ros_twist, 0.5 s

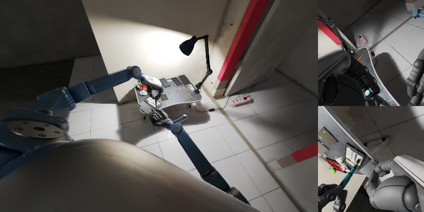R 653 373 364, 31 87 38, 13 35 -93, 0, tips 46 111 135, 41 156 173, 7 57 91, -14 54 83, -31 53 78. L 736 400 384, 1 -5 -100, -66 75 -4, 5, tips 21 -54 177, 34 -80 178, 8 -81 177, -14 -61 79, -32 -60 72. Camera 123 40 1115, 57 30 -76, 47 -88 0

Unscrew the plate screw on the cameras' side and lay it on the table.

right_twist: {linear: {x: 0.000, y: 0.000, z: 0.000}, angular: {x: 0.00, y: 0.00, z: 0.00}}
right_gripper: {position: 0.000}
right_thumb: {thumb_x: 0.000, thumb_y: 0.000, thumb_z: 0.000}
right_index: {index_x: 0.000, index_y: 0.000, index_z: 0.000}
right_middle: {middle_x: 0.000, middle_y: 0.000, middle_z: 0.000}
right_ring: {ring_x: 0.000, ring_y: 0.000, ring_z: 0.000}
right_little: {little_x: 0.000, little_y: 0.000, little_z: 0.000}
left_twist: {linear: {x: 0.000, y: -0.008, z: 0.001}, angular: {x: -0.02, y: 0.01, z: 1.01}}
left_gripper: {position: 0.000}
left_thumb: {thumb_x: 0.000, thumb_y: 0.000, thumb_z: 0.000}
left_index: {index_x: 0.000, index_y: 0.000, index_z: 0.000}
left_middle: {middle_x: 0.000, middle_y: 0.000, middle_z: 0.000}
left_ring: {ring_x: 0.000, ring_y: 0.000, ring_z: 0.000}
left_little: {little_x: 0.000, little_y: 0.000, little_z: 0.000}
